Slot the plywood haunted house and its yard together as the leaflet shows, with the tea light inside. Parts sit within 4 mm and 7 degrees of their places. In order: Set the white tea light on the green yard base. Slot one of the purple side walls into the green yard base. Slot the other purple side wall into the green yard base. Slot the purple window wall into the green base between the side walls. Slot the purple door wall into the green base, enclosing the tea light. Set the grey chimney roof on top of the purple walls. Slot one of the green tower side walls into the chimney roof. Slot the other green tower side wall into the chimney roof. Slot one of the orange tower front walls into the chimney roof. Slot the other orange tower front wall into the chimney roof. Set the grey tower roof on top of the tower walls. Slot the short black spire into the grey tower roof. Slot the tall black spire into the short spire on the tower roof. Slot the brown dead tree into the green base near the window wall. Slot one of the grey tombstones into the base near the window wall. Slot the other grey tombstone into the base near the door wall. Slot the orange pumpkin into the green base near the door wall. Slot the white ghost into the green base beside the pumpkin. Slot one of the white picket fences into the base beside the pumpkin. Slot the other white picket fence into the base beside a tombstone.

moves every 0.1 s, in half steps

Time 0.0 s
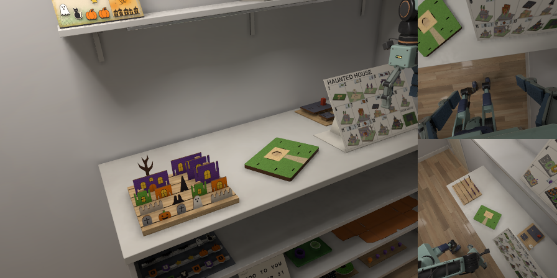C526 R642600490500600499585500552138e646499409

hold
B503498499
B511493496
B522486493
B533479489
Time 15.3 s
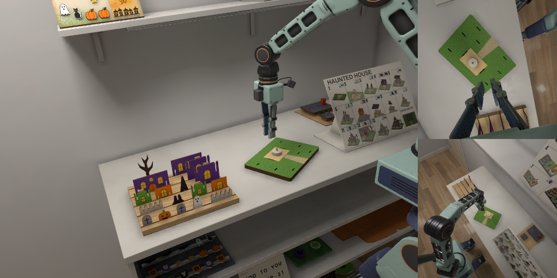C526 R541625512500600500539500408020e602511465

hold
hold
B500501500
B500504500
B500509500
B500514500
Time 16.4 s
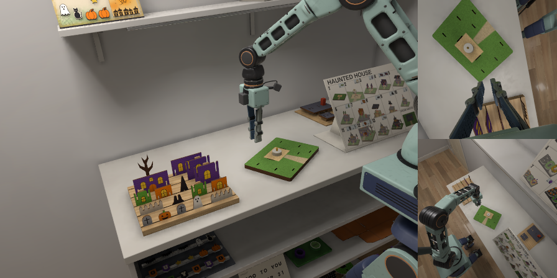C526 R526625505499600500540500408020e589511459

B499533500
B500535500
B500536500
B500537500
B500537501
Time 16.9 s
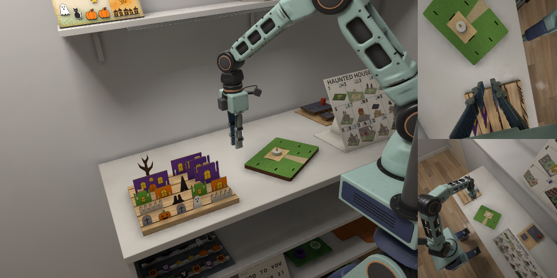C526 R508625496499600500540500408020e571511451

B500536501
B500536500
B500534500
B499531500
B499528500
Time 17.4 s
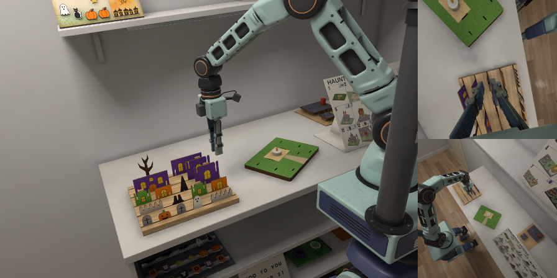C526 R491625488500600500540500408020e554511442

B500525500
B500522500
B500518500
B500513500
B500509500
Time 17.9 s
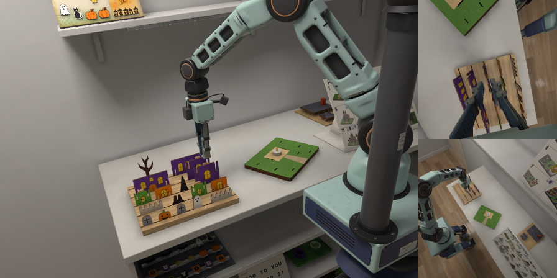C526 R482625484500600500540500408020e543511438

hold
hold
hold
hold
hold
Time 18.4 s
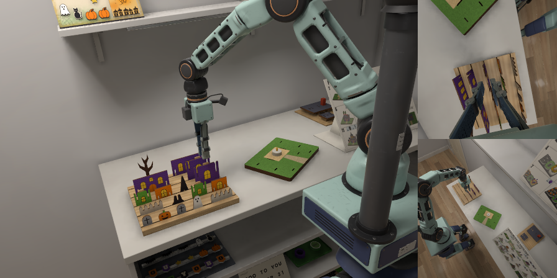C526 R482625484499600500540500408020e543511437

R502512501
R503520503500502500500
R503518503
R503512503
R502506501
